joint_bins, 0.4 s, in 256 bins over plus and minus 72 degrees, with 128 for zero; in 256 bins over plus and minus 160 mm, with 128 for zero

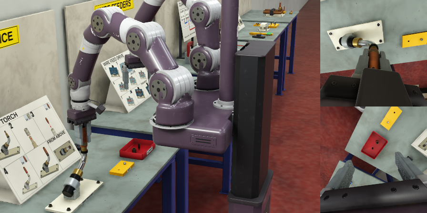R joints 16 4 31 108 0 37 30, 371 -277 1122, 0 0 -100, 72 69 0, 94. L joints -21 39 26 85 0 30 0, 456 34 991, 0 0 -100, -36 -93 0, 25. Torso joints 849. Base. Camera -404 1474 1668, 34 -88 -32, -93 -36 -1

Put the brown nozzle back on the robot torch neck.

128 128 128 128 128 128 128 255 128 130 128 127 129 127 110 0 128 128 128 128
